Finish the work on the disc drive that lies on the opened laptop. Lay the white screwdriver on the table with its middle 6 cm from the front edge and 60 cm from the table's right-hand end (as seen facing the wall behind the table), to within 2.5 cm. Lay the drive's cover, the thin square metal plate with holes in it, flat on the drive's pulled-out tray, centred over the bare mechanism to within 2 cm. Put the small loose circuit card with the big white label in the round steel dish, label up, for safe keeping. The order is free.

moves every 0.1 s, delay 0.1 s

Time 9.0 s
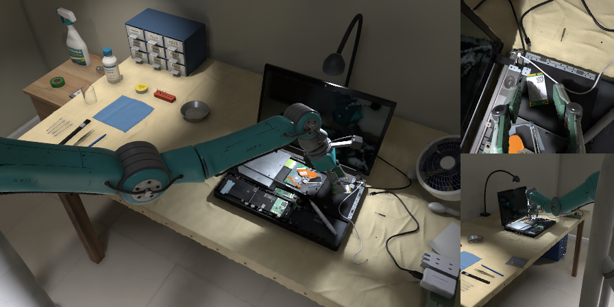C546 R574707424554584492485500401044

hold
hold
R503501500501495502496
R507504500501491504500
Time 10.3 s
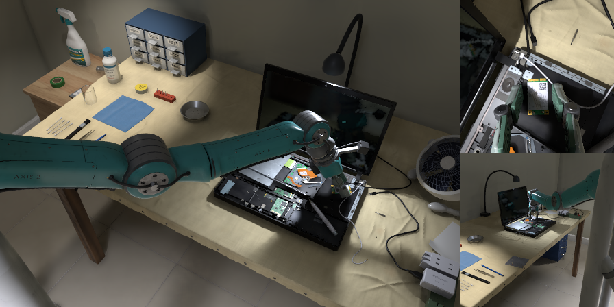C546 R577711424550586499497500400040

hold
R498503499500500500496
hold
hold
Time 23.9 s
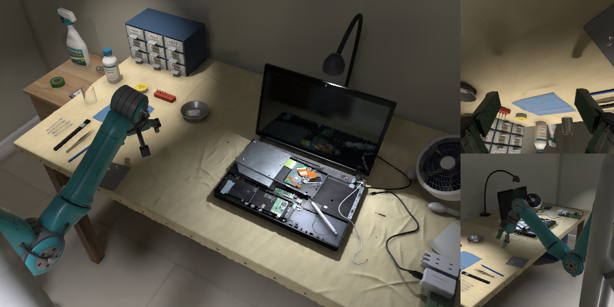C546 R431706467489587548408509463096

R486502482512514502500
R486501481512514502500
R486501482512514501500
R485501483512514501500
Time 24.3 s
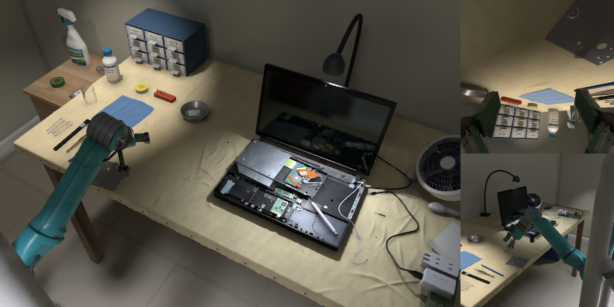C546 R425707459500577564402512486096

R485501483512514502500
R485502482512514502500
R485504481511514501500
R485505481511515501500
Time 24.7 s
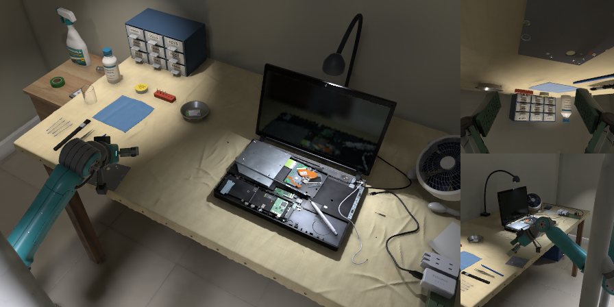C546 R418708452513564575401510509096

R487505482512514501500
R489504485510511501500
R493502489507508500500
R496501494504504500500
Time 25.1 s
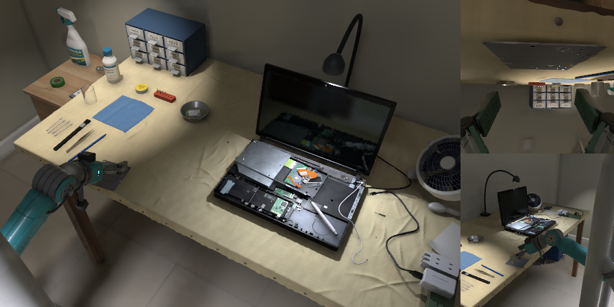C546 R413710445528553580405504530096

hold
hold
hold
hold
R498507500498500500500
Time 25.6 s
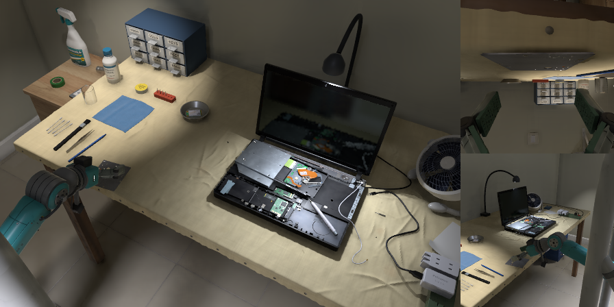C546 R412711443531550581406503533096

R497514501496499501500
R498514501497499501500
R499510501498500501500
R499508500
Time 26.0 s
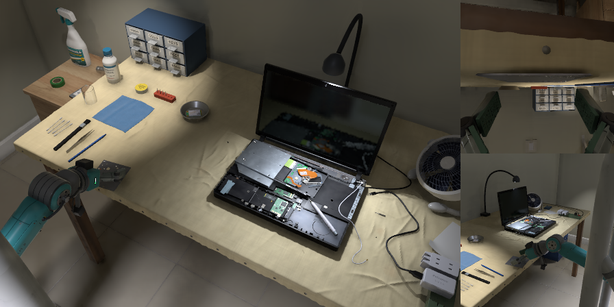C546 R411716444529553579406504533096

R499507499
R501504498
R504501497
R506501497
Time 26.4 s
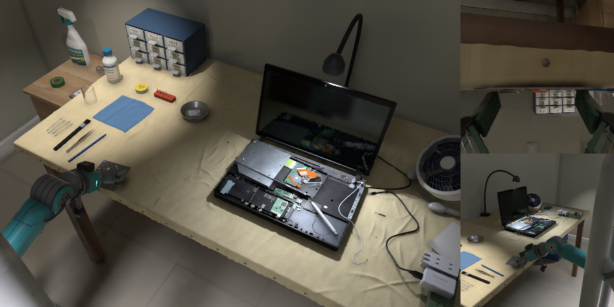C546 R411718444529554579406503533096

R505501498
R503503498499500500500
R502504499
R502505499500500500500
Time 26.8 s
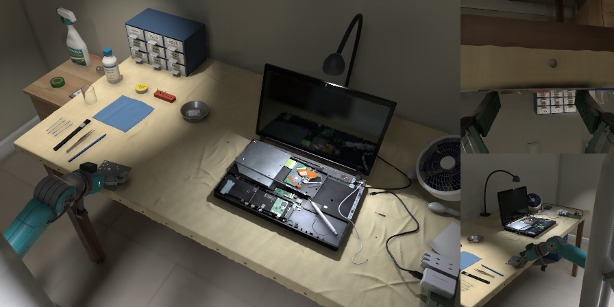C546 R413719443528554579405501533096

R502506498500500500500
R501507498499500500500
R501508498499500500494
hold
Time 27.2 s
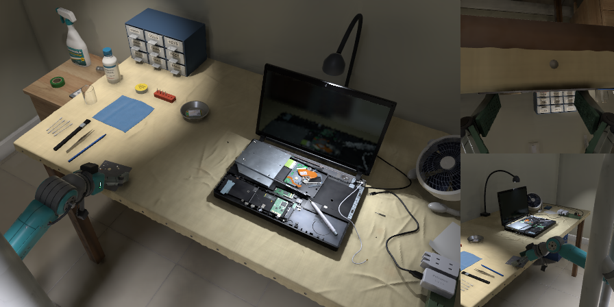C546 R413719443527553580405500532096

hold
hold
hold
hold
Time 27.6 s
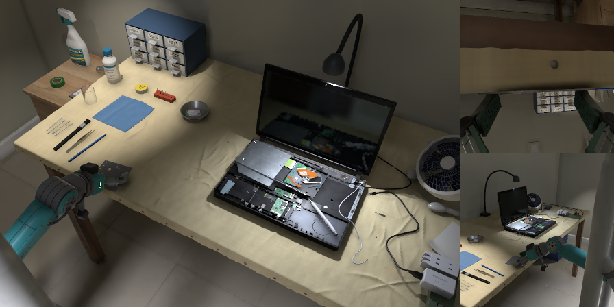C546 R413719443527553580405500532094

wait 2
R501507500
R501505500498500500508
R502503500
R502501500
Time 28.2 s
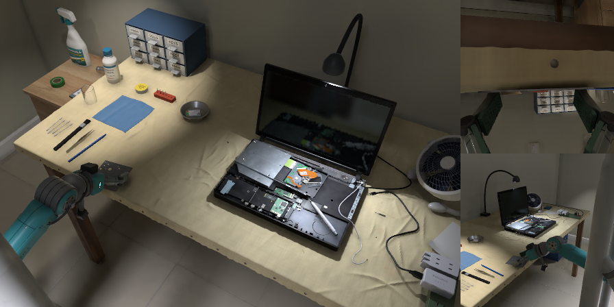C546 R413718443527554580405500532093

R502499499500500500500
R501496499
R500491500
R499486500
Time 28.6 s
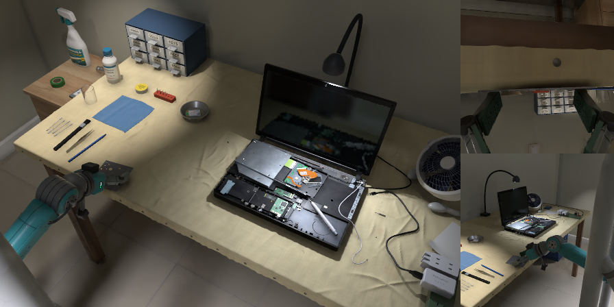C546 R414718443527554579405500532093

R499482499
R499480498
R499486498
hold
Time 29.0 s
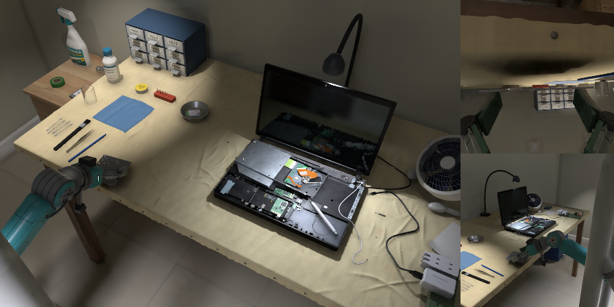C546 R413711443527554579405500532093

hold
R500499500
hold
hold
R511490499500501500500
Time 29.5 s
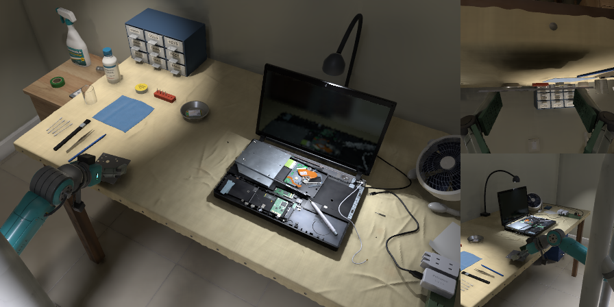C546 R413710443527554579405500532093

R523481499
R535478500500502500500
R545480499500503500500
R550488497500503500500
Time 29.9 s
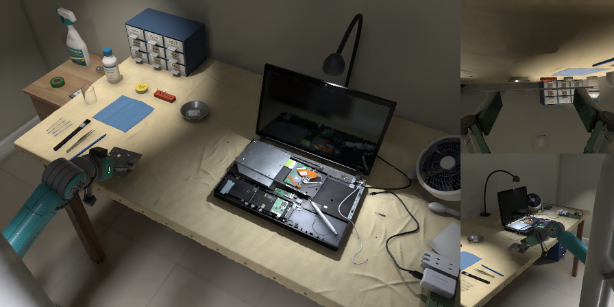C546 R425703443529554579406500534093

R550497495500504499500
R551500495500504499500
R552499495500503500500
R552498494499503500500
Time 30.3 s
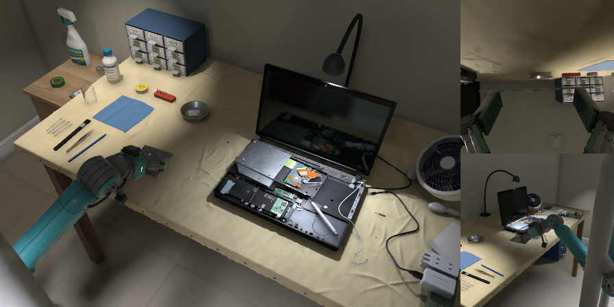C546 R448701441532554578408500538093

R551497494499504500500
R551497494500504500500
R552498494500503499500
R552498495500503499500
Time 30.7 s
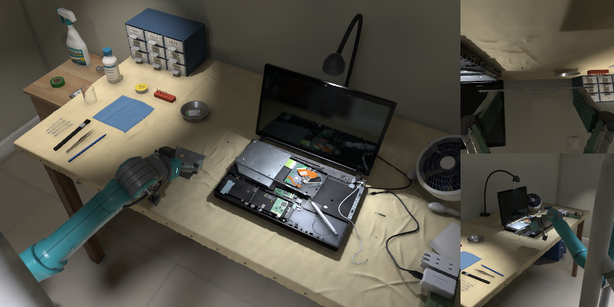C546 R471701439535554576409499542093

R552498496500504500500
R552498495499504500500
R552498494499503500500
R550499495500503500500
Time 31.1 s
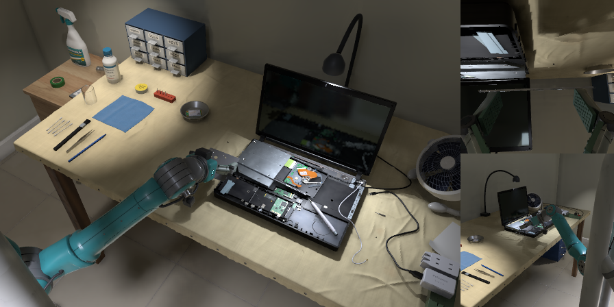C546 R494700437538555575411500546093

R549500496500504499500
R550500495500504499500
R550499495500503500500
R550498495500503500500
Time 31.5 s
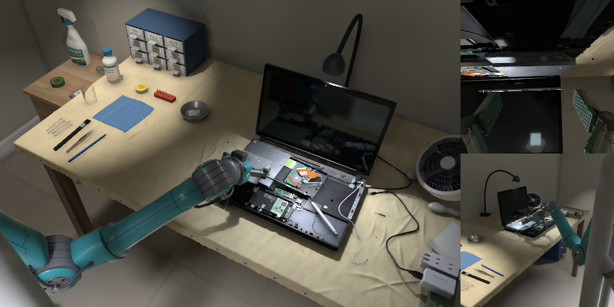C546 R517701435542554573413499550093

R550498496500504499500
R548500496500504499500
R544503496
R537507496499502500500
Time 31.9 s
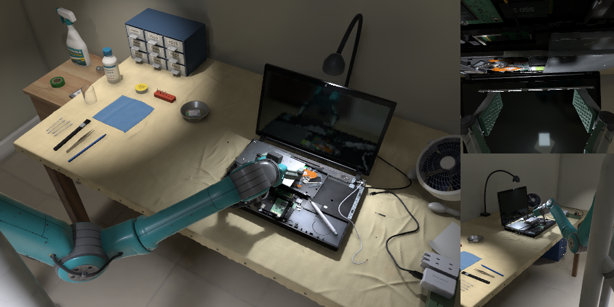C546 R539701434545554571415499553093

R530510497
R523513499
R518516500
R510515500
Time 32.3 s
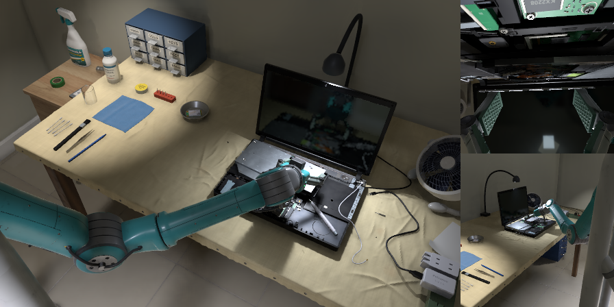C546 R552706432545555570416500554093

R503511500
hold
R498501500
hold
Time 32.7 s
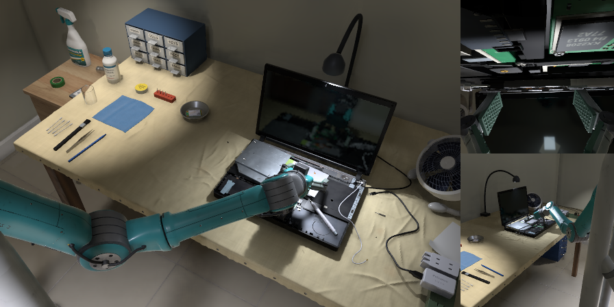C546 R554711432546555570416500555093

hold
R499500500500500499514
hold
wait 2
R498499500500500500500
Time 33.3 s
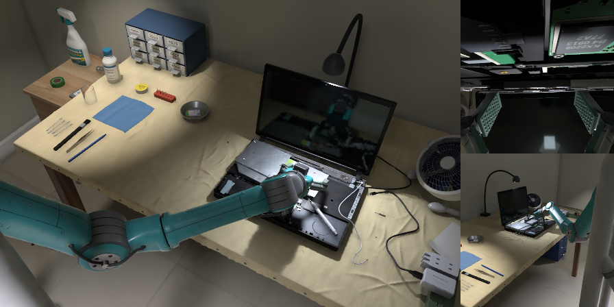C546 R554711432546554570416500555096

hold
hold
hold
R500491499
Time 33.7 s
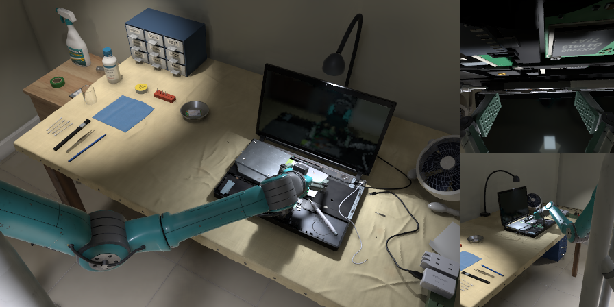C546 R554711433546554570416500555096

R500484498
R501484496497497500500
R500489495493493500500
R501490493489491500500
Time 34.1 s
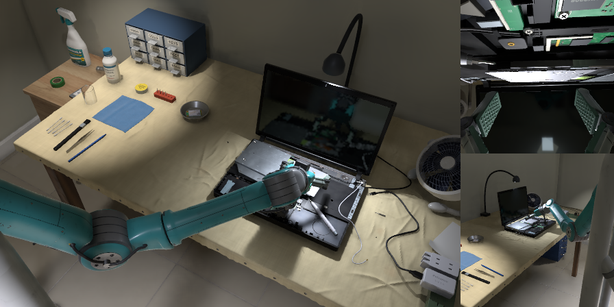C546 R555706431544557570415501552096

R501488491487489501500
R501488489487488501500
R501489487487488501500
R502491486486488501500
